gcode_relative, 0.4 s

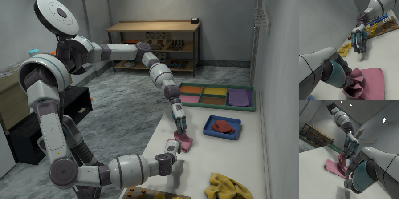R 670 -107 62, 12 58 -81, 17 79 59, 12, tips 22 42 153, 30 74 155, 6 74 154. L 680 78 90, 11 -21 -97, -49 84 -24, 0, tips 22 -50 154, 31 -66 156, 6 -61 155. Base. Camera 842 -1306 1024, -21 87 -45, 98 20 -7

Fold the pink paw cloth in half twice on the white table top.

T1 G91 G1 X0.0 Y0.0 Z0.0 A0.0 B0.0 C0.0 S12.0
T2 G91 G1 X-12.7 Y-0.6 Z-10.5 A0.0 B0.0 C-1.3 S0.0
